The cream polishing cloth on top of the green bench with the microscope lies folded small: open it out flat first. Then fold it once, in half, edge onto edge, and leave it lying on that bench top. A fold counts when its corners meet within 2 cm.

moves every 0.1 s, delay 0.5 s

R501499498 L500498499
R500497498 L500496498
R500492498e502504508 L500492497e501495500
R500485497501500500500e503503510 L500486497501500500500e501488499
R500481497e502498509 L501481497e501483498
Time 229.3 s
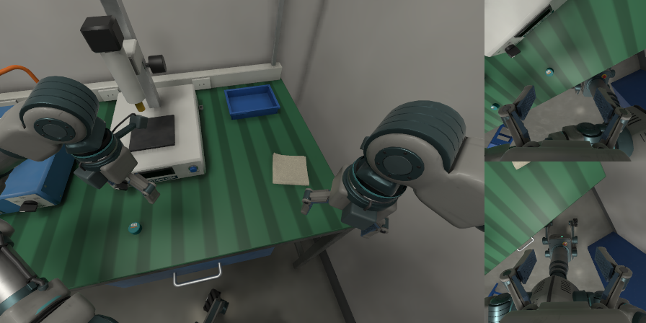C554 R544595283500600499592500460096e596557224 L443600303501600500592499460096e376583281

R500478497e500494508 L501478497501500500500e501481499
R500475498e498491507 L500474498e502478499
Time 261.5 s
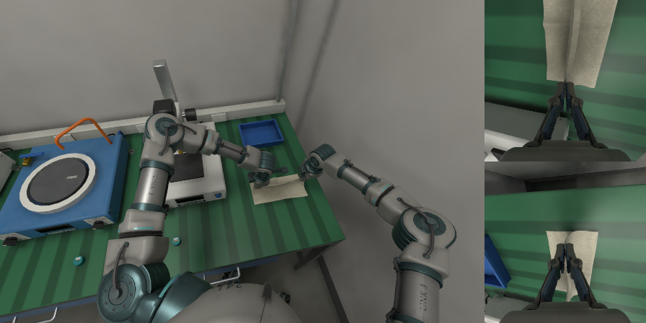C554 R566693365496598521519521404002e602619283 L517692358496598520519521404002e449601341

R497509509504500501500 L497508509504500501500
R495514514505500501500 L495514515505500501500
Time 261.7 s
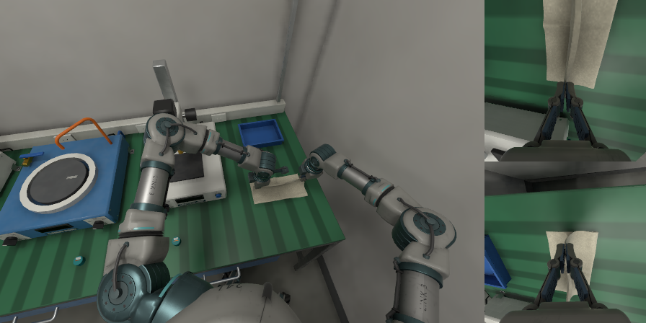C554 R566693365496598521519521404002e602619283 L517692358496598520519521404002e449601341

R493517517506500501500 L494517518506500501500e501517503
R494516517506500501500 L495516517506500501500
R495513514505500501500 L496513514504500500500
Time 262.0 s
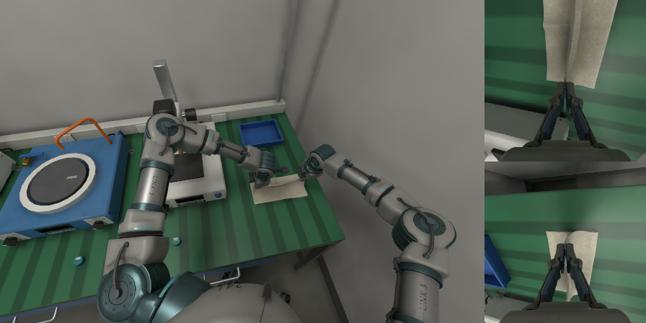C554 R566693365496598521519521404002e602619283 L517692358496598521519521404002e449601341

R497509510 L497510511503500500500e499513501
R498507507 L498507508
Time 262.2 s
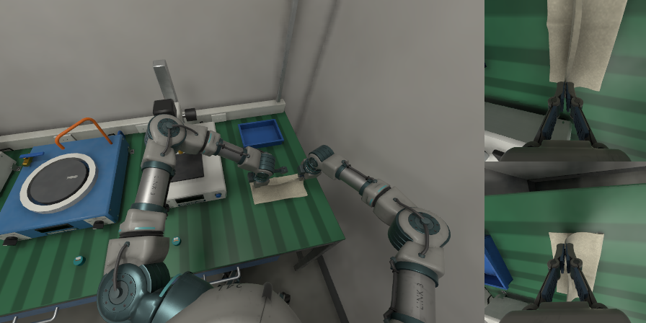C554 R565696368495597524519524405002e601620284 L516695361495597524518524405002e449602342

R499504504 L499504504
hold
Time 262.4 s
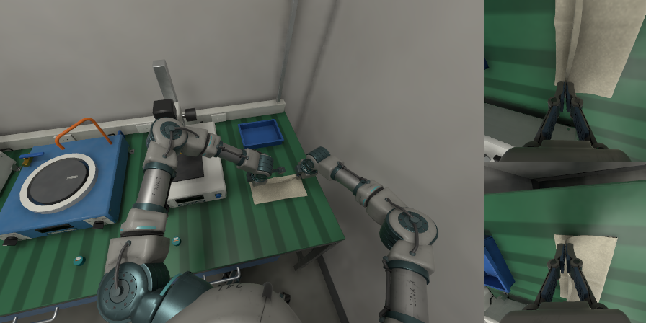C554 R564701372495596527518528406002e598624285 L515699365494596527518528406002e449605342

hold
R500498498
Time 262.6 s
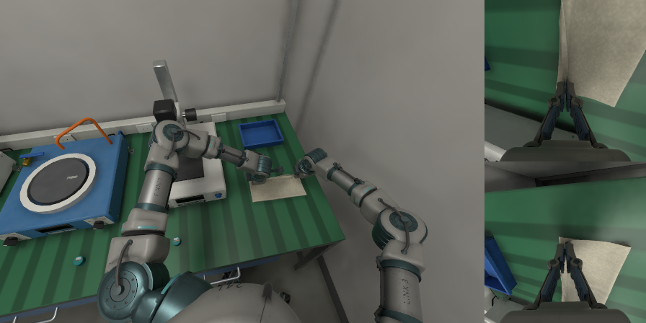C554 R563704375494595530518530406002e595627286 L514703368494595530518530406002e450608342

hold
hold
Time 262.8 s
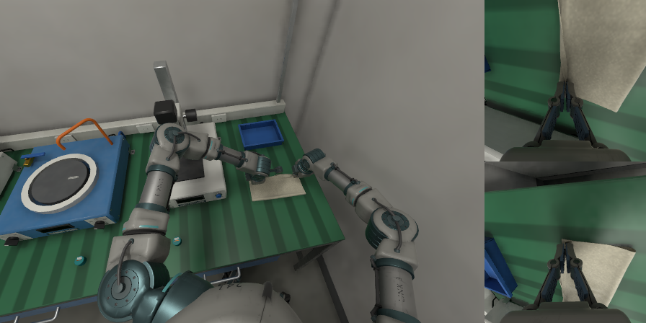C554 R563706377494595530518531407002e592629288 L514705370494595531518531407002e449611343

hold
hold
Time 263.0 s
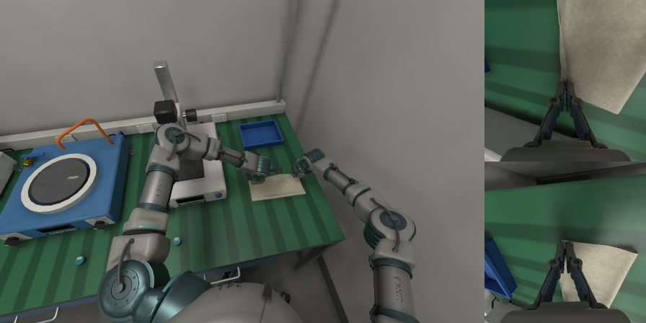C554 R563707377494595530518531407002e591630288 L514705370494595531518531407002e449611343

hold
R500497498500500500530 L500499499500500500530
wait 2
R501499498
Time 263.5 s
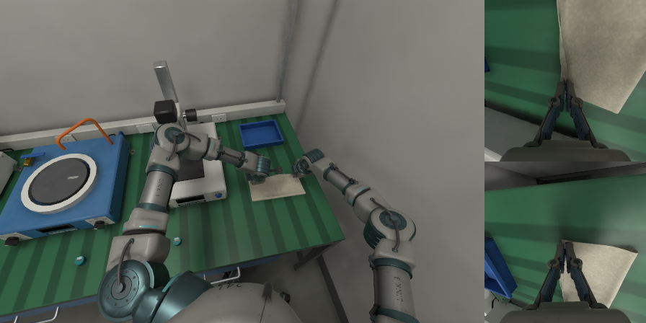C554 R563707377494595530518531407002e591630288 L514705370494595531518531407002e449611343

hold
hold
R501498498 L500498499
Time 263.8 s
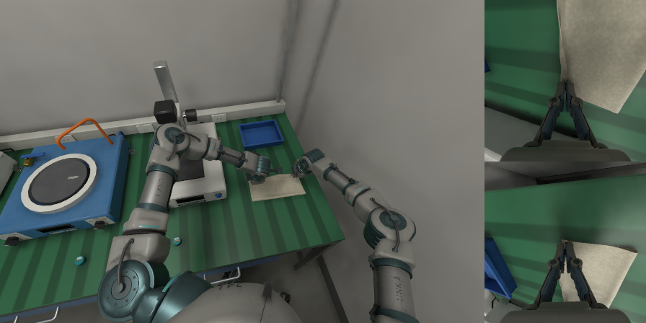C554 R563706377494595530518531407003e591630288 L514705370494595531518531407005e449611343

R501496499 L500495499
R501488499 L501487499
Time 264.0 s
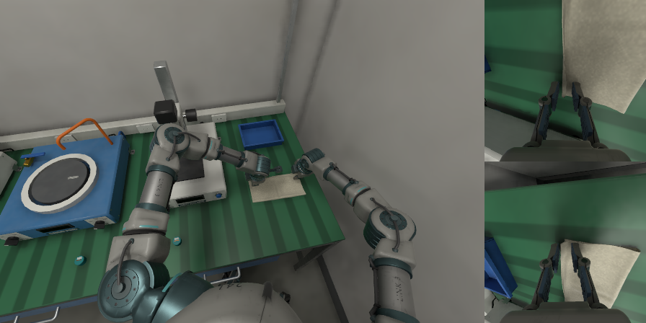C554 R563706377494595530518531407030e592630288 L514705371494595531518531407032e449611343

R500477498 L501477499
R502468495500500500500 L501469496499500500500
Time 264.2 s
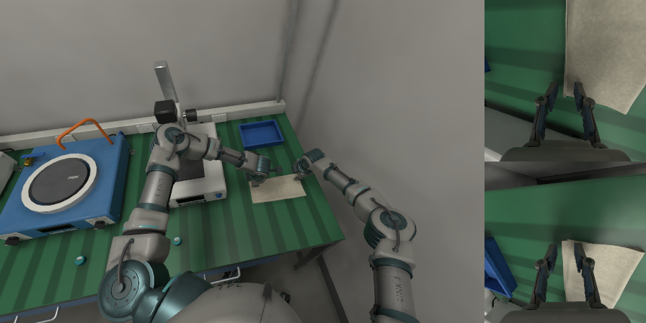C554 R563706377494595530518531407031e592630288 L514705371494595531518531407031e450611343

R506466491497500499500 L502466491497500499500
R512464485494500499500 L504464484494500499500e494482497
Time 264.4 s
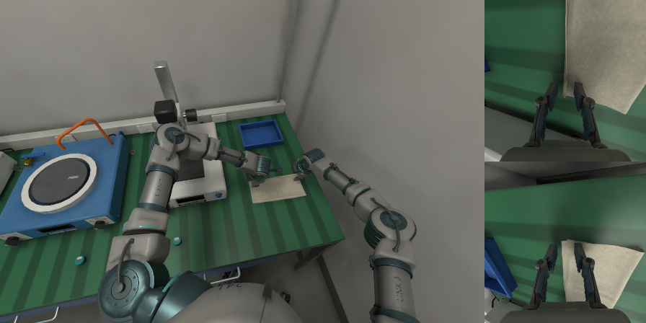C554 R563706377494595530518531407031e592630288 L514705371494595531518531407031e449611343

R518462478490500499500e510477496 L507462476490500499500e497483498
R522463474488500498500e508476495 L508463473489500499500e497486497
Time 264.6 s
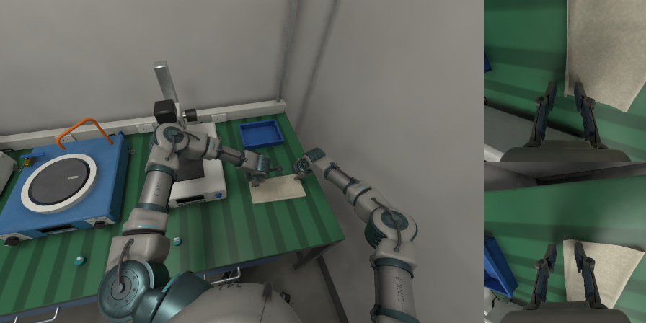C554 R563704377494595530518531407032e592629288 L514703370494595530518531407032e449610342

R521466476489500498500 L508466474489500498500e499490498
R515477482491500499500 L505477481492500499500e500496499
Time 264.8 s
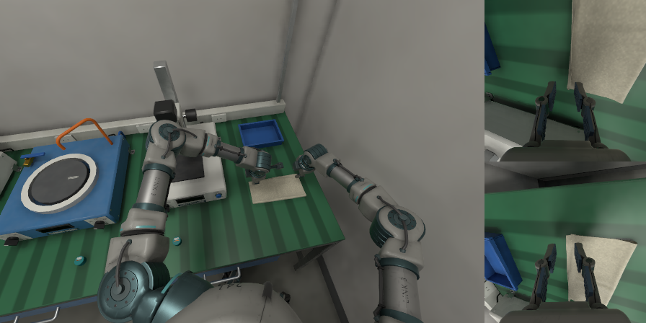C554 R563698377494595530518531407032e594625287 L514697370494595530518530406032e447607342

R507488491 L502489491496500500500e502499500
Le503500500
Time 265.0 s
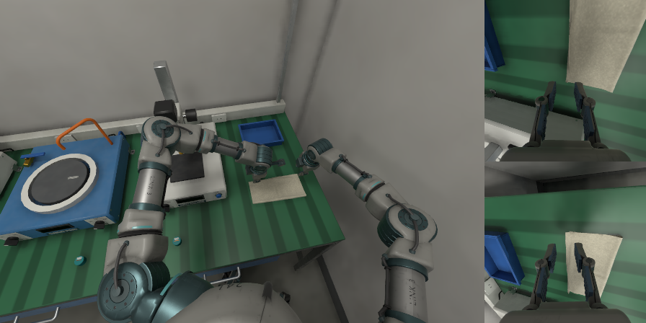C554 R566690374495596526519527405032e597620286 L515689367496596526519526405032e445602341

hold
hold
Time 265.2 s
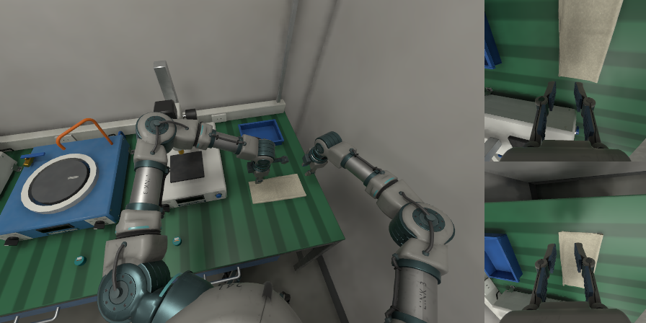C554 R570682369497598518519519404032e600615284 L517681361497598518519518404032e444599341

hold
hold
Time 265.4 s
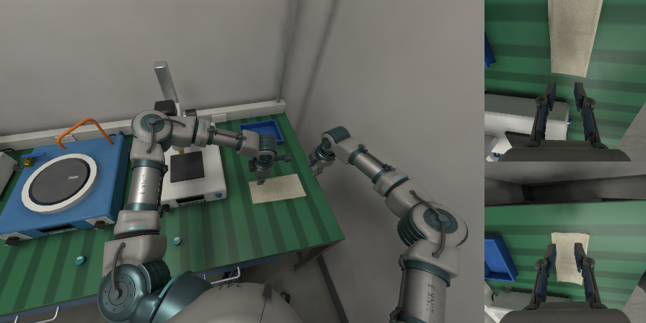C554 R574677366498599512519512403032e602612284 L518676357498599512519512403032e443597341

hold
hold
